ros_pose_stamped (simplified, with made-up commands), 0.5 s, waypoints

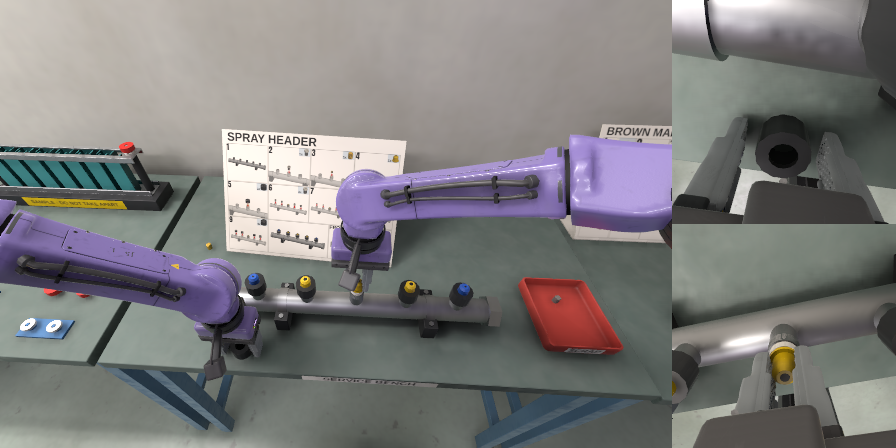R 457 -9 128, 0 0 -100, 0 -100 0, 18. L 361 213 18, 0 0 -100, 0 -100 0, 56. Base. Head 5 46. Camera 131 7 622, 69 5 -72, 8 -100 0
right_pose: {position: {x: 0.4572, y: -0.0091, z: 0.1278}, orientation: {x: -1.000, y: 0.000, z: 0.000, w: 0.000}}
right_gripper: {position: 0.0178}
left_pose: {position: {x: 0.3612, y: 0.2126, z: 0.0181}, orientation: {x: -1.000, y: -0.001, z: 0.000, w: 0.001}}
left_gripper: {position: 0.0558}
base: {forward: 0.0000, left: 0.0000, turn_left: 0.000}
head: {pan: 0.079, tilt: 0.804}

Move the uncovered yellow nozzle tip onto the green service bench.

right_pose: {position: {x: 0.4563, y: -0.0088, z: 0.1533}, orientation: {x: -1.000, y: 0.000, z: 0.000, w: 0.001}}
right_gripper: {position: 0.0000}
left_pose: {position: {x: 0.3619, y: 0.2202, z: 0.0859}, orientation: {x: -1.000, y: 0.002, z: 0.000, w: 0.000}}
